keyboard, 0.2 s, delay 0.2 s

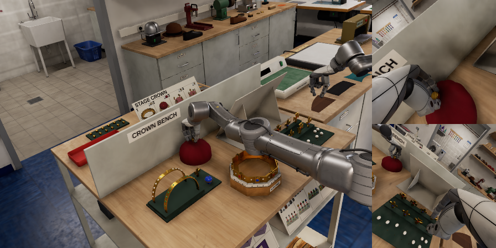R 522 667 1300, 0 100 0, -67 0 74, 6, tips 16 34 135, 17 66 135, 7 47 81, -11 43 72. L -55 833 1283, 0 100 0, 47 0 -89, 15, tips 16 -36 133, 25 -67 135, 6 -68 134, -11 -64 131. Base. Camera 1797, -6 50 86, 99 11 0

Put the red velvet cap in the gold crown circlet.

L> r13 x15
